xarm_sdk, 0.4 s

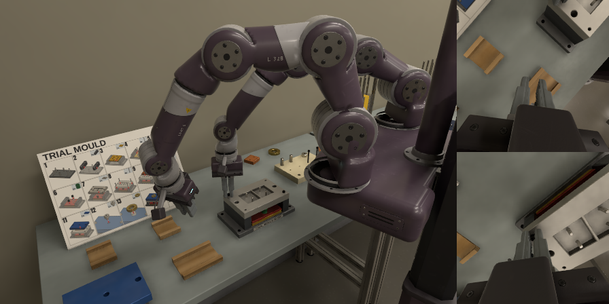R 423 150 94, 0 0 -100, -69 -73 0, 8. L 393 335 148, 12 -39 -91, -96 -30 0, 14. Base. Camera -158 729 644, 63 -64 -44, -73 -68 -5
right.set_servo_cartesian([423.3, 149.7, 94.2, -179.9, 0.2, -43.2])
right.set_gripper_position(75)
left.set_servo_cartesian([393.0, 335.2, 148.3, 179.9, -24.3, -72.7])
left.set_gripper_position(130)
base.move(0.0, 0.0, 0.0)

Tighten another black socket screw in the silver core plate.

right.set_servo_cartesian([423.1, 149.3, 94.1, -180.0, 0.2, -45.2])
right.set_gripper_position(0)
left.set_servo_cartesian([392.8, 335.0, 148.4, 179.9, -24.3, -72.7])
base.move(0.0, -0.2, 0.0)
